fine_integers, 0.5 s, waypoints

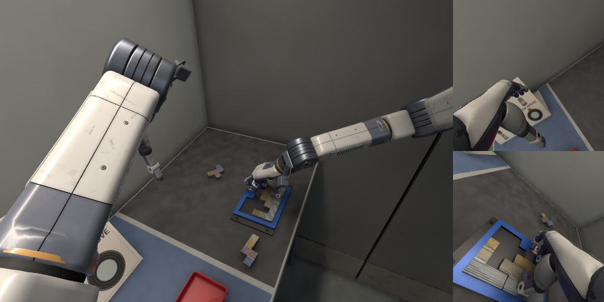R 463 -328 881, -1 -1 -100, 100 -3 -1, 31, tips 15 15 107, 18 78 108, 6 45 63, -10 43 57, -21 37 54. L 625 -21 1190, 0 0 -100, -100 0 0, 96, tips 15 12 123, 21 -106 124, 4 -106 125, -13 -107 122, -28 -104 102. Base. Camera 290 195 1481, 40 -69 -60, -89 -46 -6
46290,-32783,88079,-22570,-21804,219,3118,1548,1519,10750,1803,7817,10843,605,4458,6282,-1028,4269,5675,-2099,3747,5405,62474,-2127,119040,22216,-22209,-2,9600,1504,1196,12309,2111,-10564,12424,400,-10617,12531,-1256,-10692,12153,-2815,-10435,10223,0,0,0

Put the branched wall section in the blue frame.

46255,-32742,90356,-22571,-21805,208,2981,1564,1615,10684,1603,7818,10743,605,4258,6992,-1027,4068,6289,-2111,3846,5816,62463,-2134,119053,22216,-22211,-2,9600,1502,1196,12309,2111,-10564,12424,400,-10617,12531,-1256,-10692,12153,-2816,-10435,10223,0,4,1
